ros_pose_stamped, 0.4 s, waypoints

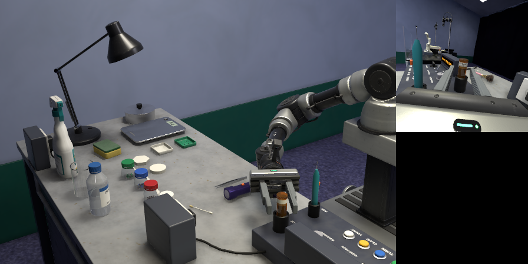R 548 139 111, 53 85 3, 85 -53 0, 50. Camera 1212 888 740, -46 -79 -39, -86 52 -4
pose: {position: {x: 0.5482, y: 0.1394, z: 0.1110}, orientation: {x: -0.611, y: -0.337, z: -0.627, w: 0.346}}
gripper: {position: 0.0500}

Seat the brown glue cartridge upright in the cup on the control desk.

pose: {position: {x: 0.5430, y: 0.1307, z: 0.1330}, orientation: {x: -0.611, y: -0.337, z: -0.627, w: 0.346}}
gripper: {position: 0.0700}
